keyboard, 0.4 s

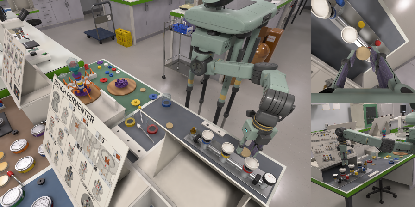R 340 579 376, -1 100 1, 100 1 0, 39. Base. Camera 729, -1 66 75, 100 2 0

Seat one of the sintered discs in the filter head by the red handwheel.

> d23 f16 s21 x10
